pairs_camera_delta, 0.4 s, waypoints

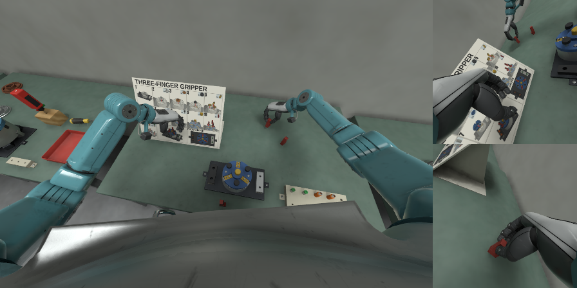R 279 -125 758, 0 53 85, -65 -65 40, 10, tips 15 34 124, 24 58 125, 6 59 125. L -173 -50 596, 0 53 85, -71 59 -38, 30, tips 15 -24 124, 24 -70 125, 6 -69 125. Base. Camera 651, 0 -53 -85

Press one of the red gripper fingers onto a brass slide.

R: position x=-1 y=+1 z=-4 rotation rx=+0.0 ry=+0.5 rz=+0.9 grip=-10 thumb thumb_x=+1 thumb_y=+12 thumb_z=-4 index index_x=-1 index_y=-6 index_z=-2 middle middle_x=+0 middle_y=-7 middle_z=-3 | L: thumb thumb_x=+0 thumb_y=+0 thumb_z=+0 index index_x=+0 index_y=+0 index_z=+0 middle middle_x=+0 middle_y=-1 middle_z=+0
